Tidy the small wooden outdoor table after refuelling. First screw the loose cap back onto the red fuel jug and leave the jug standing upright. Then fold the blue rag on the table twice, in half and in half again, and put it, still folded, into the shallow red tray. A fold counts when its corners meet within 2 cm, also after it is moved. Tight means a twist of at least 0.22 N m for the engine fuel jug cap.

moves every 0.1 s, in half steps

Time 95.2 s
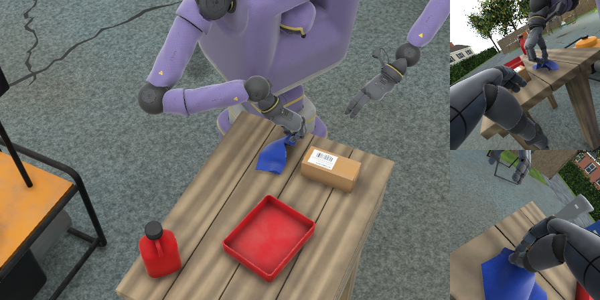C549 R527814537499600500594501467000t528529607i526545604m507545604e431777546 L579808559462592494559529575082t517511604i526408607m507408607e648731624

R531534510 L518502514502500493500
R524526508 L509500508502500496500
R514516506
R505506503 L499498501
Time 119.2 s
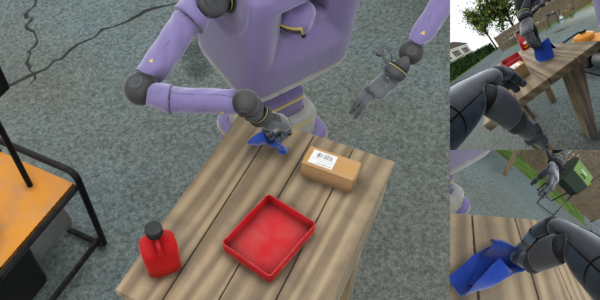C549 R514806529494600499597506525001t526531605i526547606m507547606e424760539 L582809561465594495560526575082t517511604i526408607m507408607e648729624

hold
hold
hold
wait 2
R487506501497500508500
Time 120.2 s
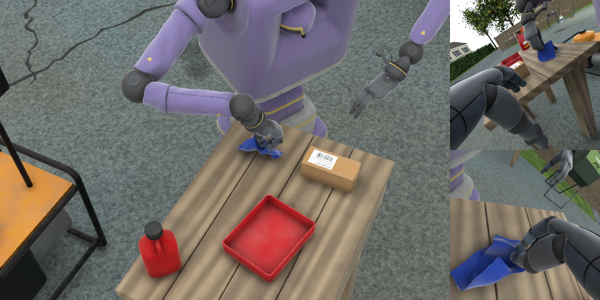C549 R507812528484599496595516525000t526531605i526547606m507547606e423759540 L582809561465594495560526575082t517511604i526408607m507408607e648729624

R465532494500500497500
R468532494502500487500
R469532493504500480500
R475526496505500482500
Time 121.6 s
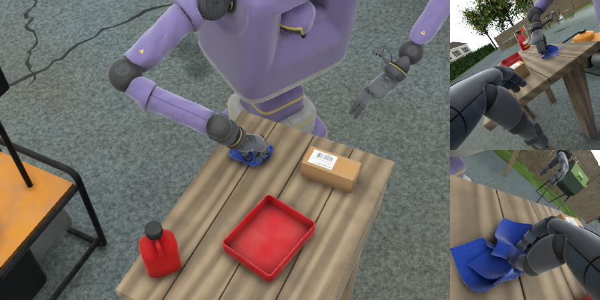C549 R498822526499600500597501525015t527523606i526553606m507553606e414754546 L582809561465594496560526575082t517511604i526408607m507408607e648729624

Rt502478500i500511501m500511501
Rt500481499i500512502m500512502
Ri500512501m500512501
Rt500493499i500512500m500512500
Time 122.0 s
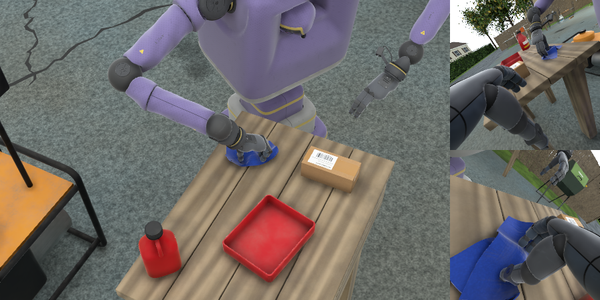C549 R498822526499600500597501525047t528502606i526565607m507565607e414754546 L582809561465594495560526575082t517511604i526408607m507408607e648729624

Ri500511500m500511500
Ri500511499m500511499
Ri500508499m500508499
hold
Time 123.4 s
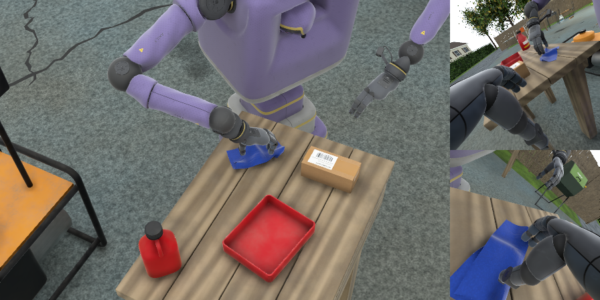C549 R501816526499600500597501525062t528501605i526579606m507579606e415752545 L582809561465594495560526575082t517511604i526408607m507408607e648729624

R500496503
hold
Rt500506500i500494500m500494500
Rt499515500i500488500m500488500
Ri500488500m500488500
Ri500490500m500490500
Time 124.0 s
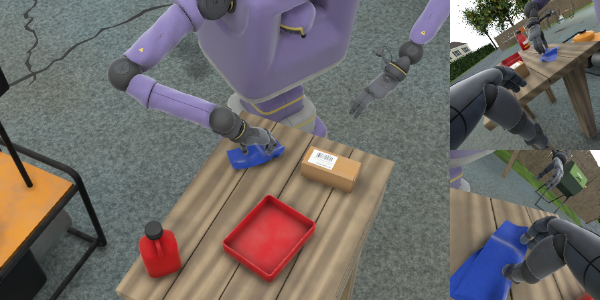C549 R501816526499600500597501525042t527511605i526569606m507569606e415752545 L582809561465594495560526575082t517511604i526408607m507408607e648729624

Ri500494500m500494500
hold
hold
hold
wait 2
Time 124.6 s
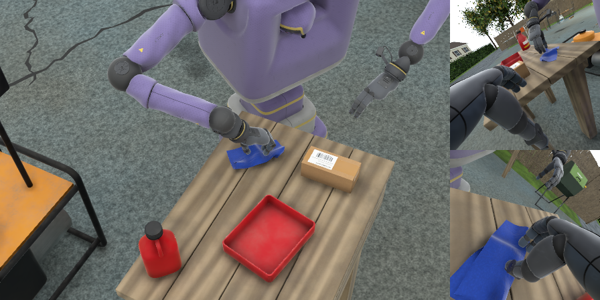C549 R501816526499600500597501525032t527516605i526563606m507563606e415752545 L582809561465594495560526575082t517511604i526408607m507408607e648729624

R501502507496500498500
R501510513490500495500
R499520517488500492500
R501526516488500492500
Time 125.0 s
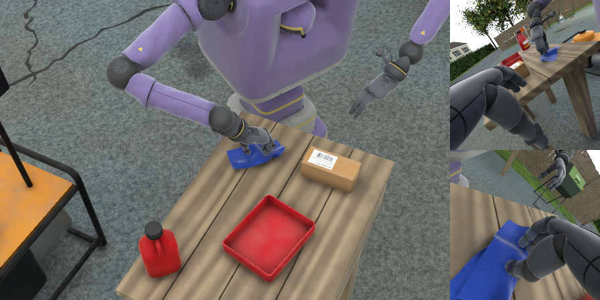C549 R501818528502600494597499525032t527516605i526563606m507563606e413751546 L582809561465594495560526575082t517511604i526408607m507408607e648729624

R501528513492500494500
R501526507
R500520503
R499518501
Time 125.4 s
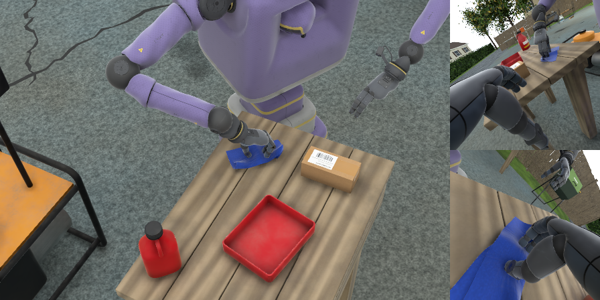C549 R501822529505599491597497525033t527515605i526563606m507563606e413753547 L582809561465594495560526575082t517511604i526408607m507408607e648729624

R497514503
R497510503
R497508503
hold
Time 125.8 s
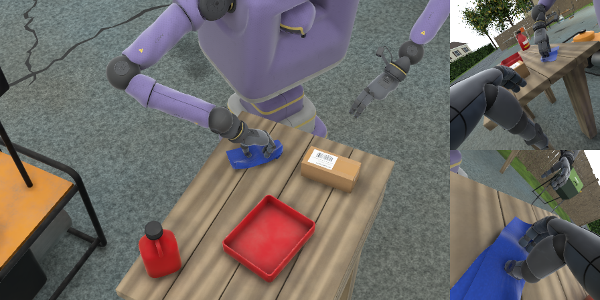C549 R501822529505599491597498525032t527515605i526563606m507563606e413753547 L582809561465594495560526575082t517511604i526408607m507408607e648729624

hold
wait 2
R497508503499500501500
R497508503498500504500
R498508504498500504500
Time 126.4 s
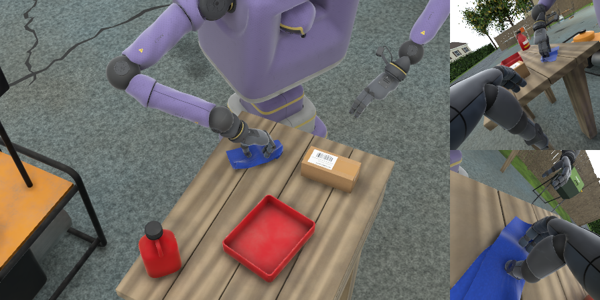C549 R501822529503599490597499525032t527515605i526563606m507563606e413753547 L582809561465594495560526575082t517511604i526408607m507408607e648729624

hold
R497506503
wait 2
Rt499512501i500493502m500493502
Ri500492501m500492501
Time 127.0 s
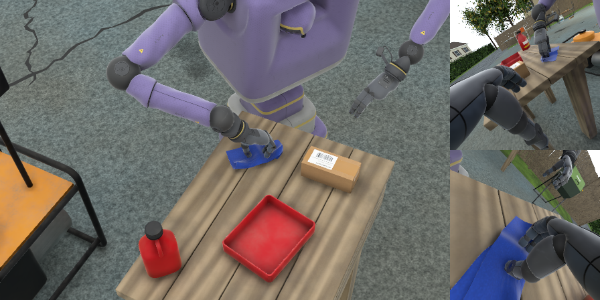C549 R501822529503599490597500525031t527516606i526562606m507562606e413753547 L582809561465594495560526575082t517511604i526408607m507408607e648729624

Rt499514500i500492500m500492500
Rt500515498i500490498m500490498
Ri500490498m500490498
Ri500490498m500490498
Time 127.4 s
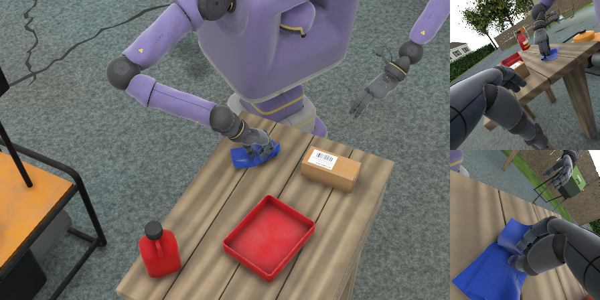C549 R501822529502599489597500525010t526526606i526552606m507552606e413753547 L582809561465594495560526575082t517511604i526408607m507408607e648729624

hold
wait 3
R500502503
R500498503
R499496501
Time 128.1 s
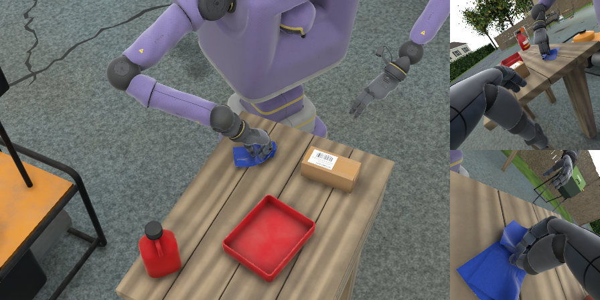C549 R501822529503599490597500525003t526528606i526547606m507547606e413753547 L582809561465594495560526575082t517511604i526408607m507408607e648729624

R499492501
R503480503
R507464505
R511454506500502503500
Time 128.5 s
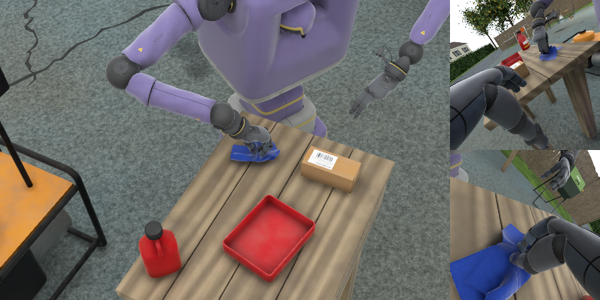C549 R502818529502599490597500525002t526529606i526547606m507547606e413751547 L582809561465594495560526575082t517511604i526408607m507408607e648729624

R515450508
R519452507498500504500
R524456508498500507500
R524466508498500507500
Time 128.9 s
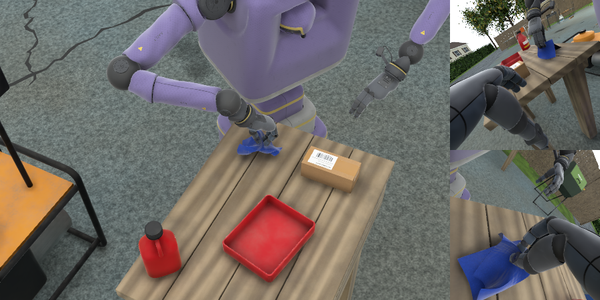C549 R506809531499599489597504524002t526529606i526547606m507547606e415752545 L582809561465594495560526575082t517511604i526408607m507408607e648729624

R518478505
R510488505
hold
hold
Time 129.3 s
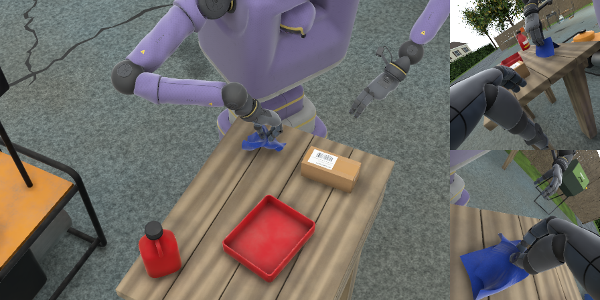C549 R508806531497599488597506524002t526529606i526547606m507547606e417754543 L582809561465594495560526575082t517511604i526408607m507408607e648729624

hold
hold
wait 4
R500498503497498505500
R501498504497496511500
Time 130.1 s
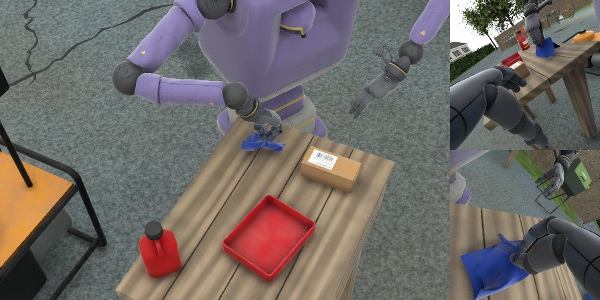C549 R508806531494599487596509525002t526529606i526547606m507547606e417754543 L582809561465594495560526575082t517511604i526408607m507408607e648729624

R504498504495494518500
R505498503490494522500
R505498506490492525500
R505498506488490529500
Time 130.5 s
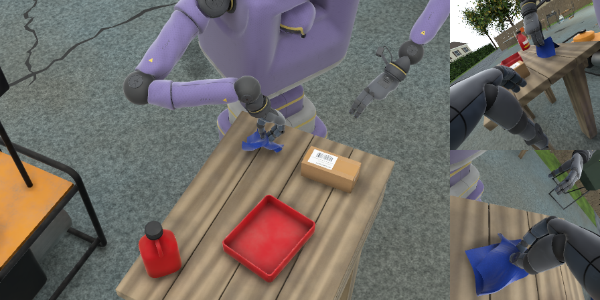C549 R509806531478596481592527530002t526529606i526547606m507547606e424760539 L582809561465594495560526575082t517511604i526408607m507408607e648729624

R504498504488490532500t500505499
R504500504488492532500
R504500504488492529500
R504500504490490528500
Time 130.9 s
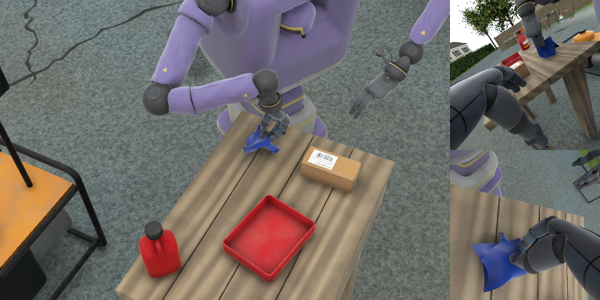C549 R509806532459586470581549532002t526529606i526547606m507547606e436766534 L582809561465594495560526575082t517511604i526408607m507408607e648729624

R504498504490492525500
R504498504490494522500
R501500504492494518500
R501500504495496515500
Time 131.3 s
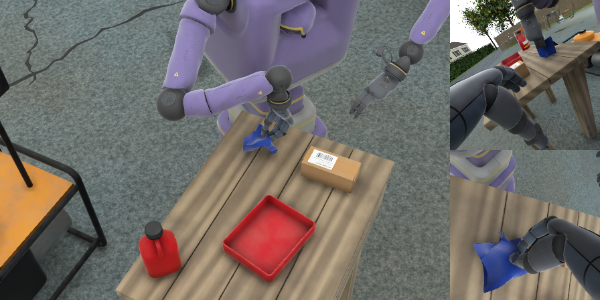C549 R510806532448577463570563533002t526529606i526547606m507547606e446768531 L582809561465594495560526575082t517511604i526408607m507408607e648729624

R500498503497496511500
R500498503498498507500e513492491
hold
hold
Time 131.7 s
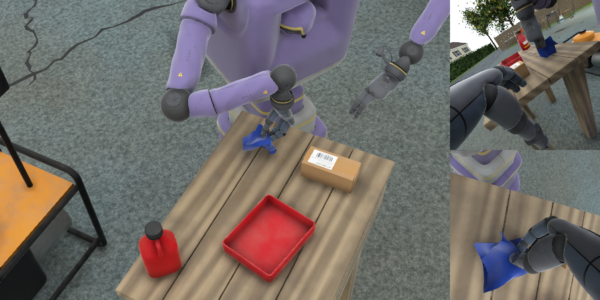C549 R510806532445574461567567533002t526529606i526547606m507547606e449768529 L582809561465594495560526575082t517511604i526408607m507408607e648729624

hold
hold
hold
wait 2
R504488502500508497500e503488492
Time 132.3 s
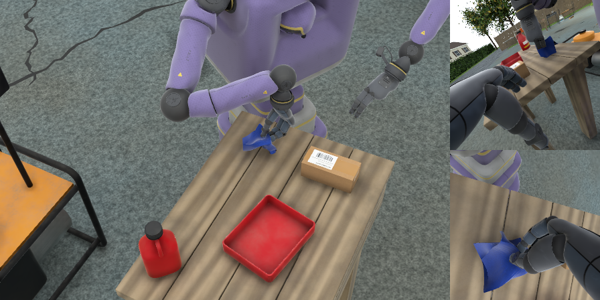C549 R510806532445574461567567533002t526529606i526547606m507547606e449768530 L582809561465594495560526575082t517511604i526408607m507408607e648729624

R508478503500518494500e504478486
R511466503502530490500e503480489
R515458505502540487500e503478489
R519456507502544485500e505474488
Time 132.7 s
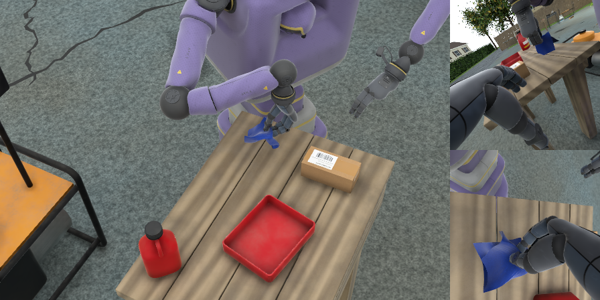C549 R512800533443578474577562518002t526529606i526547606m507547606e449763527 L582809561465594495560526575082t517511604i526408607m507408607e648729624

R522460507502544485500e506482489
R524464508502544485500
R525466510501544486500e512490492
R528470513496544487500e516482488
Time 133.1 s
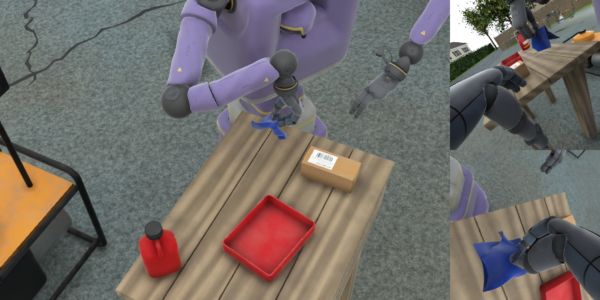C549 R518793534447585494585552491002t526529606i526547606m507547606e451760525 L582809561465594495560526575082t517511604i526408607m507408607e648729624

R530474516492546485500e522486489
R533476519491546487500e526486487
R534480520492544488500e532476485
R537482521491544487500e532468482
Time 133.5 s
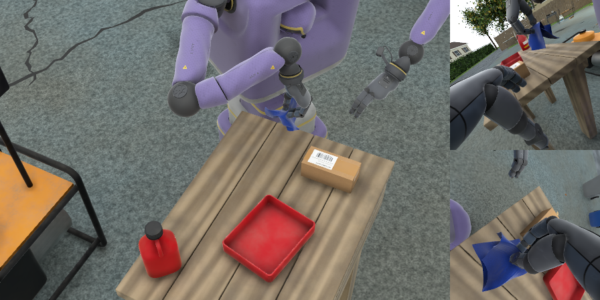C549 R525788538455589505581543460002t526529606i526547606m507547606e456755522 L582809561465594495560526575082t517511604i526408607m507408607e648729624

R536486522491544487500e539468484
R537486523492546485500e543468486
R537484523492546485500e547468487
R536484522491544487500e552462489
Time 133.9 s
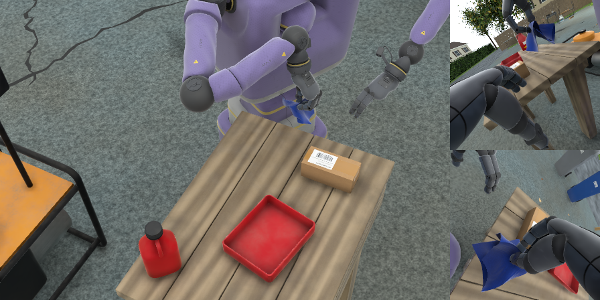C549 R534785543468594512566531432002t526529606i526547606m507547606e466748519 L582809561465594495560526575082t517511604i526408607m507408607e648729624

R533486522492540488500e554460492
R529488520494536490500e548464494
R523490517495530491500e541470498
R516492512496522493500e528478499
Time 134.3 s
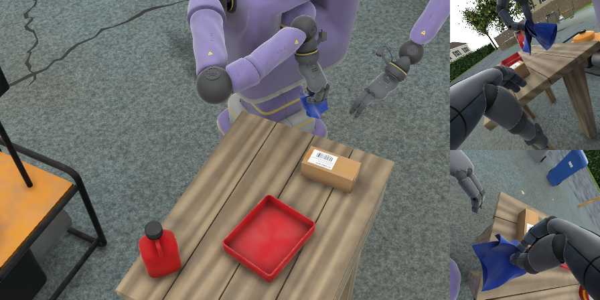C549 R541783547479597514547523415002t526529606i526547606m507547606e477740517 L582809561465594495560526575082t517511604i526408607m507408607e648729624

R511494509498514494500e523484501
R505496506
R500496503500502500500
R499498501
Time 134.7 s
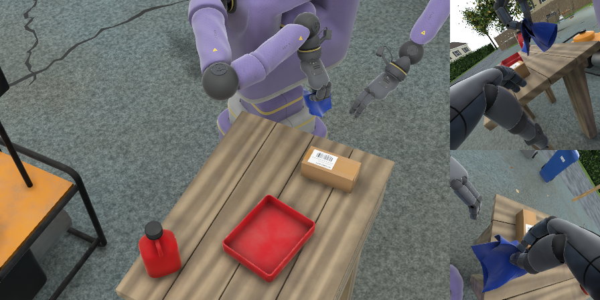C549 R542783548482597514542521411002t526529606i526547606m507547606e479738517 L582809561465594495560526575082t517511604i526408607m507408607e649729624

hold
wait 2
R501500504496504498500e508494500
R502500506492510497500e517486501
R504502504486516496500e527478503
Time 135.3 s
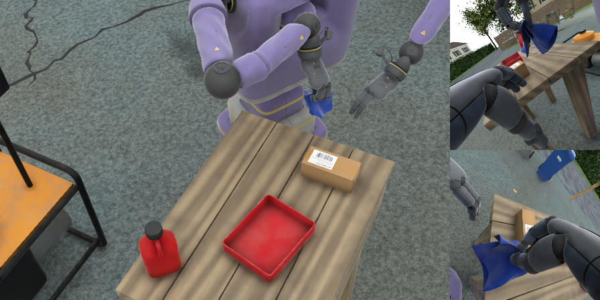C549 R543783548483598512539518410002t526529606i526547606m507547606e481737518 L582809561465594495560526575082t517511604i526408607m507408607e649729624

R507504502483522496500e537474505
R508504503482524495500e545472508
R508506503482524495500e546472510
R508504503482522495500e546474513
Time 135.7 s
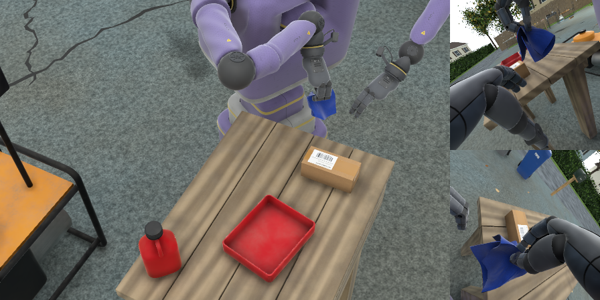C549 R545785548488599501523504403002t526529606i526547606m507547606e491731519 L582809561465594495560526575082t517511604i526408607m507408607e649729624

R507504505483522496500e545476514
R505504503485518498500e543480515
R505502503487514498500e531486510
R504502502492510497500e522488510
